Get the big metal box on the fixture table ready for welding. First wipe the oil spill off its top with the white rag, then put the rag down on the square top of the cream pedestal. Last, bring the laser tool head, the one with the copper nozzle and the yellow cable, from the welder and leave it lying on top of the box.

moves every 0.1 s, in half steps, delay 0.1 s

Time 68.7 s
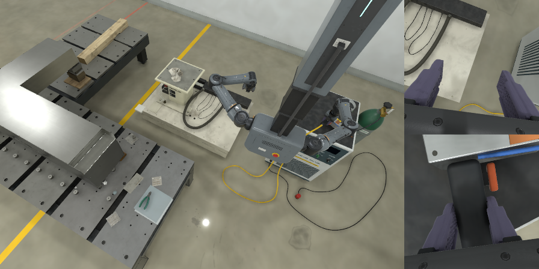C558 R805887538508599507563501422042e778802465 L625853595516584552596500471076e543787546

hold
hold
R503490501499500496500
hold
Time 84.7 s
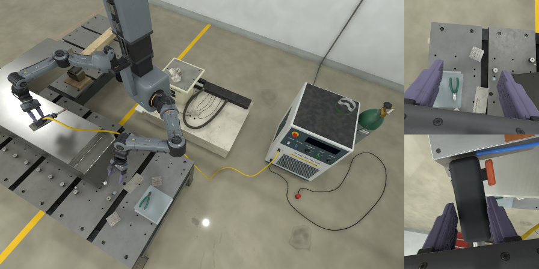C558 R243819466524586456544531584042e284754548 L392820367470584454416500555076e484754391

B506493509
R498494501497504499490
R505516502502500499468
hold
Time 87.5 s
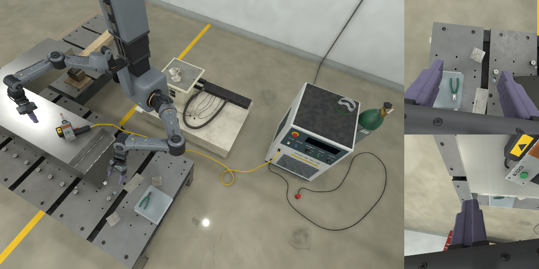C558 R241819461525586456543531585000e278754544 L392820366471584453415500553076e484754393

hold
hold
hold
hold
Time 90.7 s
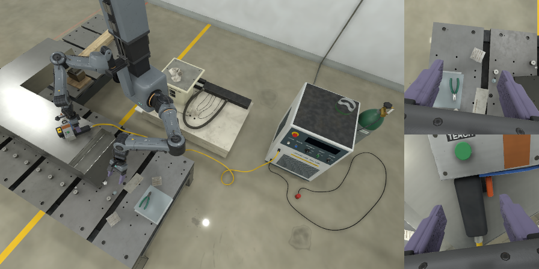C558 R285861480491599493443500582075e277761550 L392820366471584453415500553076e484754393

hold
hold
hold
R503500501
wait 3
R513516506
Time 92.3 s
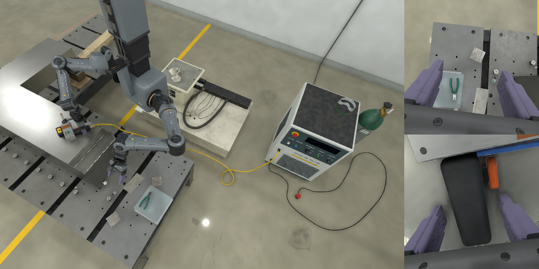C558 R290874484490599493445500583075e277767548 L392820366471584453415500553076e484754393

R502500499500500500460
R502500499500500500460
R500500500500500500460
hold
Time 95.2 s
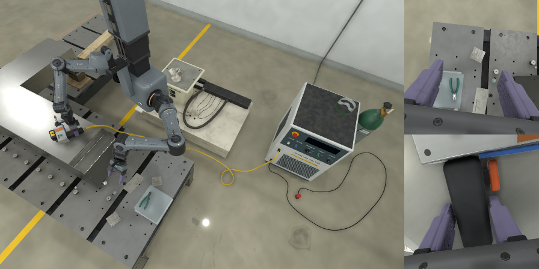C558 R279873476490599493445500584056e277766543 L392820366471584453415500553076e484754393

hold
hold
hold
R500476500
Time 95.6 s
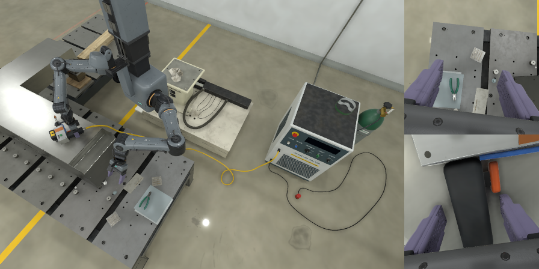C558 R279873476490599493445500583075e277766543 L392820366471584453415500553076e484754393

R500452500
R495434498499500503500
R492424496496500506500e503462522
R483416489490500514500
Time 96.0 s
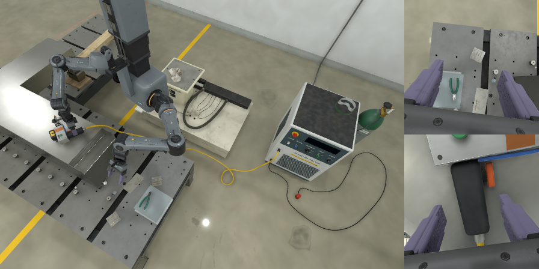C558 R279861476488599492445500583075e277763546 L392820366471584453415500553076e484754393

R473410484485500524500
R470408481483500529500
R470412481483500529500
R475428483485502524500
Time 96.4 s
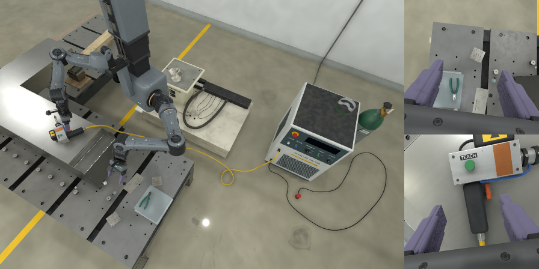C558 R273841472471594480444500583075e278755553 L392820366471584454415500553076e484754393

R481448487489500517500e505480515
R489474493494500508500
R497492499
hold
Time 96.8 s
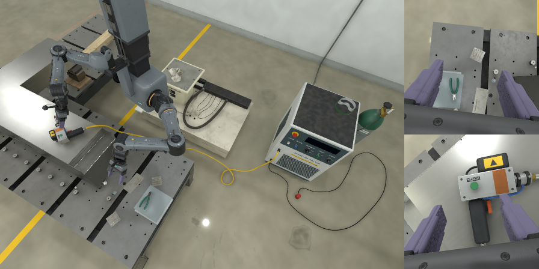C558 R270832470461588474445500583075e279751556 L392820366471584454415500553076e484754393

hold
hold
hold
hold
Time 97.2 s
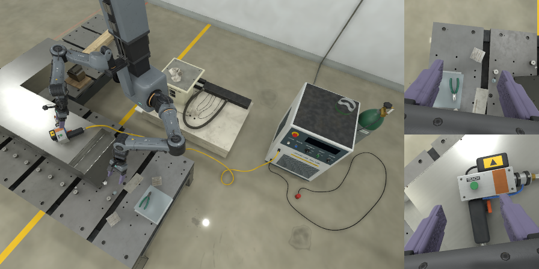C558 R270832470461588474445500584075e279751556 L392820366471584453415500553076e484754393

hold
hold
hold
hold
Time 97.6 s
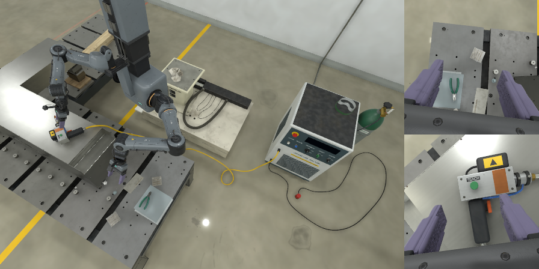C558 R270832470461588474445500584075e279751556 L392820366471584453415500553076e484754393

done
